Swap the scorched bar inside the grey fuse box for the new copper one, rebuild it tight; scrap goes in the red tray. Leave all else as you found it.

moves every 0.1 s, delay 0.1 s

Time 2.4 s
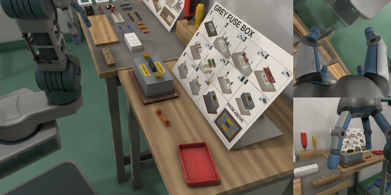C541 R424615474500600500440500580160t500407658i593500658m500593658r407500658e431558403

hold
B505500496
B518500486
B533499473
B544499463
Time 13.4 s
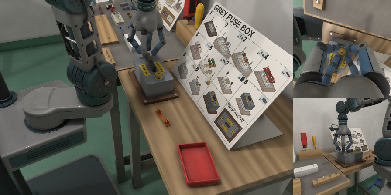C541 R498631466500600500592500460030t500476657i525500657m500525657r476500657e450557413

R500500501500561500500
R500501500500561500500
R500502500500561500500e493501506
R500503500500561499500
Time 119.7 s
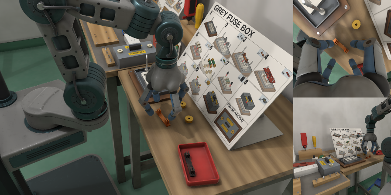C541 R511646406500600500545500411071t500455657i545500657m500545657r455500657e443557402

hold
hold
hold
R499505499502500496500
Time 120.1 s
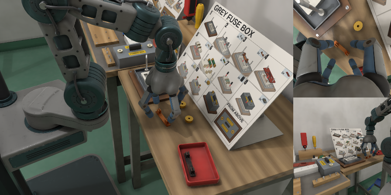C541 R511647407500600500545500411071t500455657i545500657m500545657r455500657e443557402

R498511499504500492500e485503493
R498512499
R500511500501500497500
R501507501
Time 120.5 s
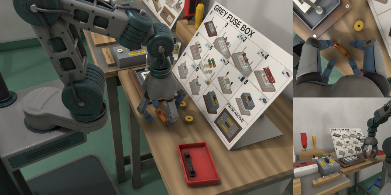C541 R511652406507600504545500411071t500455657i545500657m500545657r455500657e440558400

hold
R499500500
hold
hold
Rt500511500i490500500m500490500r510500500
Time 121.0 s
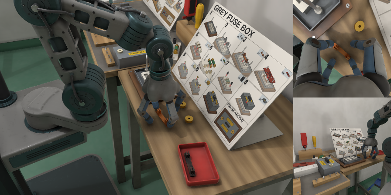C541 R511653407508600504545500411071t500455657i545500657m500545657r455500657e440558400

R500501500t500502500i496500500m500496500r504500500
Rt500503500i496500500
Rt500499500i495500500r504500500
hold
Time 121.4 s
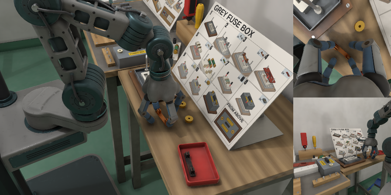C541 R511653406508600504545500411063t500459657i539500657m500541657r460500657e440558400

Rt500499500
Rt500501500m500497500r501500500
Rt500505499i495500498m500492498r505500498
Rt500509498i490500497m500488497r510500497
Ri489500496m500487496r511500496
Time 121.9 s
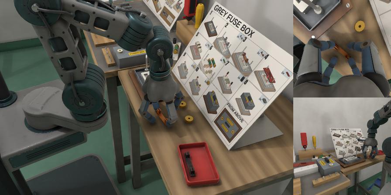C541 R511653407508600504545500411061t500460657i534500657m500539657r465500656e440558400

Rt500509498m500487497
Rm500486497r505500499
hold
hold
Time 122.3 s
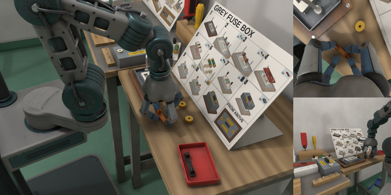C541 R511653407508600504545500411059t500461657i524500653m500539657r475500654e440558400

R500492500
R500483500
R499472501
R499465504
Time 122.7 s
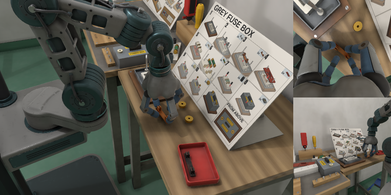C541 R510648407508600504545500411059t500461657i524500653m500539658r476500654e438558400

R496462515500501501500
R493464527500502501500
R490470541500504500500
R488476550500505500500e496505503
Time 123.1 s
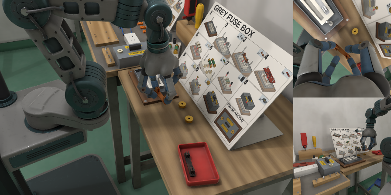C541 R508632417509600503542500409059t500461657i524500653m500539658r476500654e431561402

R486480554500505501500e501504503
R486483552500505501500e504502505
R487486547501505501500
R489491542501504500500
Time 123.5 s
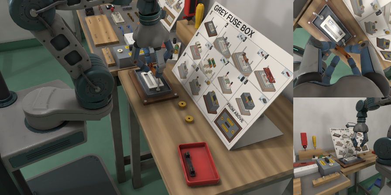C541 R503625436508600503536500407059t500461657i524500653m500539658r476500654e432562403

R492500533500503500500
R494510525
R497519514
R498524505501500500500
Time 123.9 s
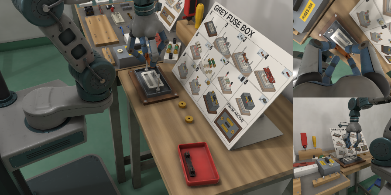C541 R499628449508600502532499405059t500461657i524500653m500539658r476500654e435562407

R499526501
R500525499
R500524500
R500523500
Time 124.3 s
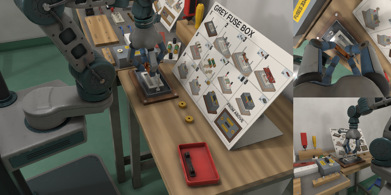C541 R499637450508600503532500405059t500461657i524500653m500539658r476500654e435561407

R500518500
R500512500
R500506500
hold
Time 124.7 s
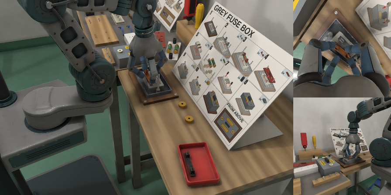C541 R499645450508600503532500405059t500461657i524500653m500539658r476500654e436561409

hold
hold
R500500500500501500500
hold
R500501501
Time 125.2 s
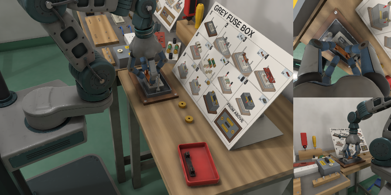C541 R499645450508600503531500405059t500461657i524500653m500539658r476500654e436561409

R500503501
R500505500
R500505500
R500504500
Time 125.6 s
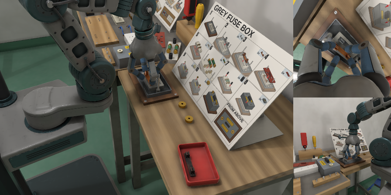C541 R499646450508600503531500405059t500461657i524500653m500539658r476500654e437560409

R500505500
hold
R500500500
hold
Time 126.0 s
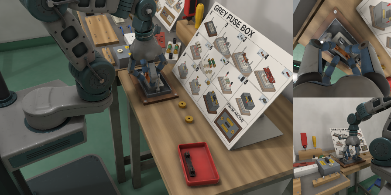C541 R499647450508600503531500405059t500461657i524500653m500539658r476500654e437560410

hold
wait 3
R500499500t500507498m500488496
Rt500503499m500495498
Rt500499500i501500500m500501500r499500500
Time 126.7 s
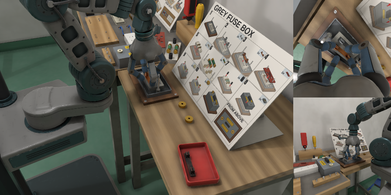C541 R499647450508600503531500405059t500461657i524500653m500539658r476500654e437560409

Rt500497500i503500500m500503500r497500500
R500499500t500495500i505500500m500504500r495500500
R500497500t500492500i515500502m500508500r484500502
R500490500t500495500i516500503m500504500r483500503
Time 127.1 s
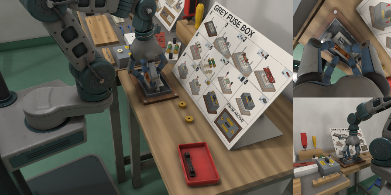C541 R499646450508600503531500405069t500456657i529500654m500544658r471500654e436560409

R500481500t500499500i515500503r485500503
R500471501t500501500r491500502
R500467500i505500502
R500470500i503500501
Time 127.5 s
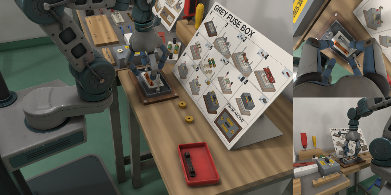C541 R499635450509600503531500405073t500454657i543500657m500546658r456500657e434562408

R500477500r498500500
R500488500
R500496500i501500500
hold
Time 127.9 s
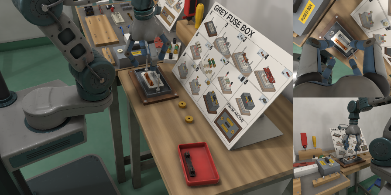C541 R499629450508600503531500405073t500454657i545500657m500546658r455500657e434562408

hold
Ri501500500
Rt500493502i512500503m500506502r488500503
Rt500478504i535500503m500522504r461500501
Rt500463503i555500495m500538502r440500492
Rt500464499i560500485m500541498r437500482
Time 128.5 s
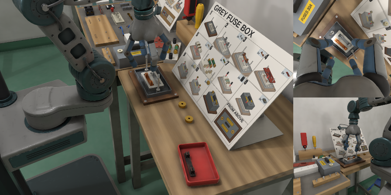C541 R499629450508600503531500405097t500441661i564500661m500557661r434500660e434562408

Rt500473496i547500480m500530496r454500480
Ri524500487r475500485
Ri513500490r488500491
Ri508500493
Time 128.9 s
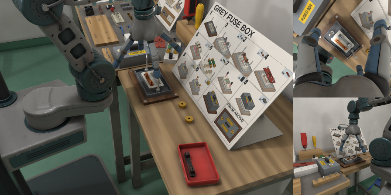C541 R499629450508600503531500405160t500408658i617500644m500592658r379500641e434562408

R500499500t500505500m500495500
R500495502t500512500m500488500
R501492505500498500500
R502493512499495500500t500511499m500490499
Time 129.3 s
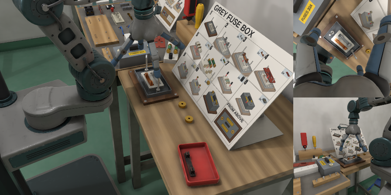C541 R499628450508600503531500405151t500415658i624500638m500586658r376500638e434562408

R503497520499492501500t500511499m500490499
R504501529499489501500t500511500m500490500
R505504534499486500500t500513500m500489500
R506506541498483500500t500513500m500488500
